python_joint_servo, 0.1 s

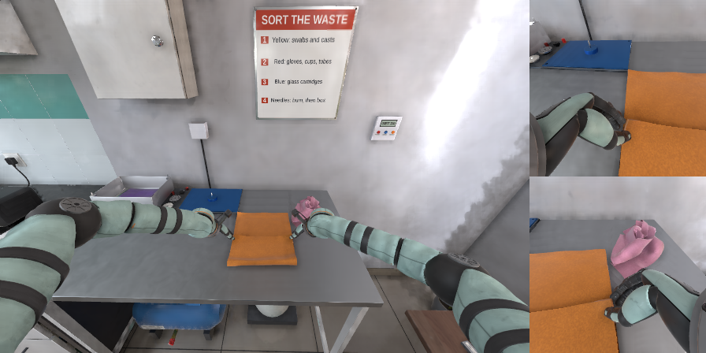R joints 64 38 -69 73 69 -57 119, 613 -100 32, 5 61 -79, 81 -49 -33, 13, tips 13 27 104, 18 53 105, 3 52 105. L joints 87 45 -113 78 75 -29 130, 602 149 32, 5 -60 -80, -80 -51 33, 12, tips 13 -27 104, 18 -52 105, 3 -52 105. Torso joints 330. Base. Head 1 27. Camera 112 2 595, 87 2 -50, 2 -100 0
right.servo_j([1.113, 0.661, -1.207, 1.274, 1.196, -0.998, 2.074])
right.gripper.move(0.013)
right.move_thumb(0.013, 0.027, 0.104)
right.move_index(0.018, 0.053, 0.105)
right.move_middle(0.003, 0.052, 0.105)
left.servo_j([1.521, 0.783, -1.968, 1.363, 1.315, -0.510, 2.265])
left.gripper.move(0.012)
left.move_thumb(0.013, -0.027, 0.104)
left.move_index(0.018, -0.052, 0.105)
left.move_middle(0.003, -0.052, 0.105)
torso.move(0.330)
base.move(0.000, 0.000, 0.000)
head.move(0.025, 0.473)

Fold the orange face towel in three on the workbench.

right.servo_j([1.120, 0.694, -1.198, 1.285, 1.234, -1.007, 2.033])
right.gripper.move(0.024)
right.move_thumb(0.012, 0.020, 0.104)
right.move_index(0.018, 0.059, 0.105)
right.move_middle(0.003, 0.058, 0.105)
left.servo_j([1.533, 0.821, -1.971, 1.374, 1.350, -0.492, 2.198])
left.gripper.move(0.024)
left.move_thumb(0.013, -0.020, 0.104)
left.move_index(0.018, -0.059, 0.105)
left.move_middle(0.003, -0.059, 0.105)
head.move(0.027, 0.474)
